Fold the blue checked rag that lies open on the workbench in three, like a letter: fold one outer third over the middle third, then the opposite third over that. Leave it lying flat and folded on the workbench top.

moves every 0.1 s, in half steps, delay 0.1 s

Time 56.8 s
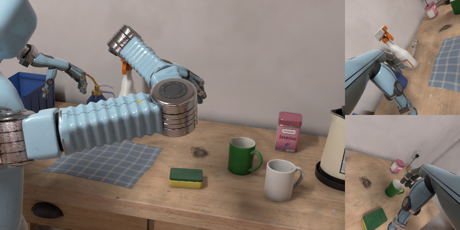C522 R506624581500600500585500552108t516523626i525655627m507655627r489656622l472656603e504594492 L417648654500600500415500448108t516477626i525345627m507345627r489344622l472344603e328642609

hold
Le492486500
Le478466498
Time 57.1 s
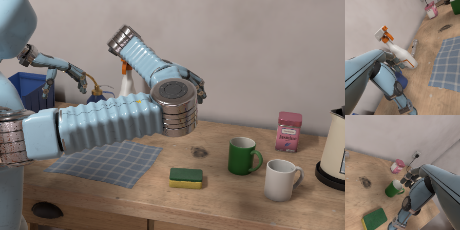C522 R507624581500600500585500552108t516523626i525655627m507655627r489656622l472656603e504594492 L417648654500600500415500448108t516477626i525345627m507345627r489344622l472344603e327641609

Le468450496
Le472452496
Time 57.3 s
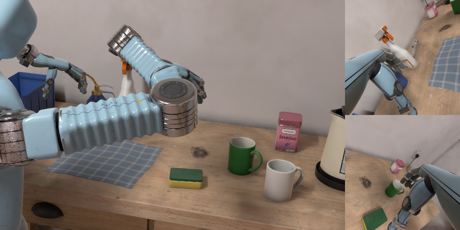C522 R507624581500600500585500552108t516523626i525655627m507655627r489656622l472656603e504593492 L417648654500600500415500448108t516477626i525345627m507345627r489344622l472344603e323635609

L500498498
hold
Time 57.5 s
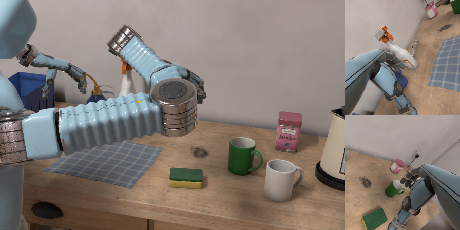C522 R506624581500600500585500552108t516523626i525655627m507655627r489656622l472656603e504594492 L417648654500600500415500448108t516477626i525345627m507345627r489344622l472344603e322632608

hold
R494504498500506500500t500502500i500497500m500498500r500498500l500499501 L514500484t500498500i500502500m500502500r500502500l500501501
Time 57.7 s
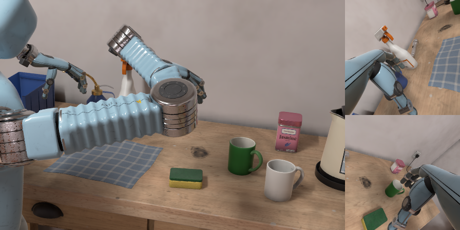C522 R507624581500600500585500552108t516523626i525655627m507655627r489656622l472656603e504594492 L417648654500600500415500448108t516477626i525345627m507345627r489344622l472344603e322632608

R486510496500512500500t500508502i500488500m500488500r500488500l501492503 L532502466500502500500t500492502i500512500m500512500r500512500l500509503
R480518496500518502500t500510502i500488500m500488500r500488500l500491503e492490524 L552506454500504502500t500490502i500512500m500512500r500512500
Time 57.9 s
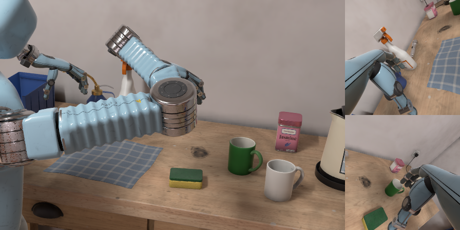C522 R505625581500600500588500548108t516525627i525650628m507651627r489652623l472653605e504594494 L421648651500600500414500448108t516474627i525349628m506349627r489348623l472348606e323632609

R476526496500522502500t500510500i500488500m500488500r500488500l500488501e488480530 L564508447500506502500t500490500i500512500m500512500r500512500l500512501
R470532494500526502500t500512500i500488500m500488500r500488500l500489499e486478536 L576510445500506500500t500488500i500512500m500512500r500512500l500511499e538464540
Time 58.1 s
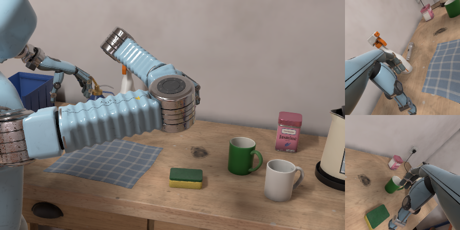C522 R502628580499600500591501541093t516533628i525642627m506642627r489643622l472645607e503592497 L428649645499600500413499450093t516467628i525358627m506358627r489357622l472355607e326629613

R466538492498528502500t500510499i500488500m500488500r500488500l500489499e484480542 L586514449498506500500t500490499i500512500m500512500r500512500l500511499
R464542492498528502500i500488500m500488500r500488500l500489500e480478544 L594516455498508500500i500512500m500512500r500512500l500511499
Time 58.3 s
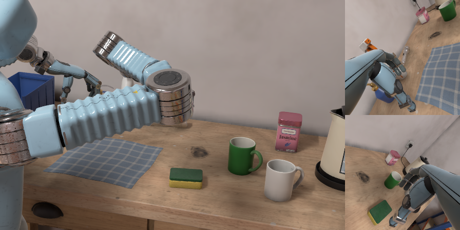C522 R500631580498600500594502533083t516536629i525635627m506636627r489636622l473638606e502591499 L434650641498600500413498451083t516464629i525364627m506364627r489364622l473362607e328627615

R464546492500526502500t500506499i500488500m500488500r500488500l500488500e476476544 L596518463498508500500t500494499i500512500m500512500r500512500l500512500e578456551
R464546490500526502500t500509500i500488500m500488500r500488500l500488500e474476544 L596518473500506500500t500491500i500512500m500512500r500512500l500512500e588486547
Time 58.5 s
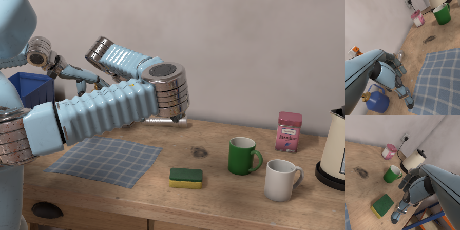C522 R496636579498600500597502523069t516542627i525628627m506629627r489629622l473631606e500588504 L445652636497600499411497454069t516458627i525372627m506371627r489371622l473369606e335620621

R464548488498526502500t500512500i500490500m500489500r500490500l500490500e474480546 L596518483500504498500t500488500i500505500m500505500r500505500l500505500e596524539
R462550490498526502500t500512500i500495500m500495500r500495500l500495500e468482548 L600520491498506498500t500488500i500505500m500505500r500505500l500504500e602552529
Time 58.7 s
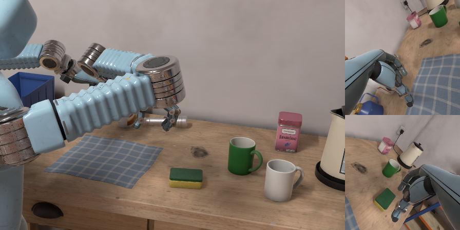C522 R492641578498600501599502513057t516547628i525620627m506621627r489621622l473623606e497586509 L455654634496600499411496456057t516453628i525380627m506379627r489379622l473377606e345618627

R460554490498526504500t500512499i500497500m500497500r500497500l500498500e468484546 L602524497498506500500t500488499m500504500
R460556488498524504500t500503500i500497500m500498500e464488548 L604524501500506500500t500498500i500504500m500503500
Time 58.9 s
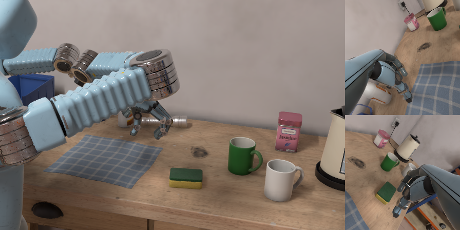C522 R487647577497600500600503503045t516555628i525617627m506617627r489618622l473620606e494584514 L466657633496600498410495457047t516445628i525381627m506381627r489380622l473378606e357623630

R462556486500522502500t500503500i500499500m500499500e462488546 L602524505500506498500t500497500i500501500
R464552486500522502500t500503500i500498500m500499500e460488544 L594526511500506498500t500496500i500503500m500502500
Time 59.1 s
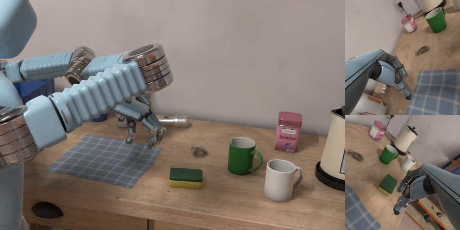C522 R483654575496600501600504494040t516559627i525615627m506616627r489617622l473620606e490583520 L477660633495600498409495459042t516442627i525383627m506383627r489382622l473380606e369628631

R466548488500520502500t500510499i500495499m500497499e462492540 L586524515t500490499i500506499m500503499
R472540492498516502500t500501500i500500499m500499500e464490534 L572520515502504498500t500499500i500501500m500501500
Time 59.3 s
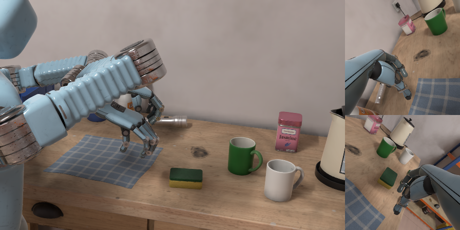C522 R479660574496600501599505485038t516561627i525614627m506616627r489617622l473620606e485581525 L487662635495600498408494461038t516439627i525385627m506384627r489382622l473380606e379632631

R480532492498510502500t500500499i500503500m500501500e470490526 L556516512t500501500i500497500m500499500
R488516494500506500500t500498500i500504501e482492514 L532508508
